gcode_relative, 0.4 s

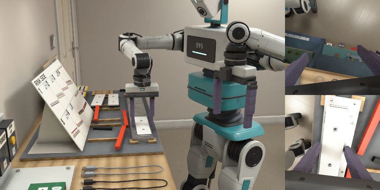R 427 8 44, 0 0 -100, 93 -36 0, 64. L 309 400 180, 0 0 -100, 0 100 0, 128. Base. Camera 972 1128 531, -42 -86 -28, -90 44 -1

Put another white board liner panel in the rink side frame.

T1 G91 G1 X-1.5 Y-14.7 Z13.0 A0.0 B0.0 C0.0 S68.1
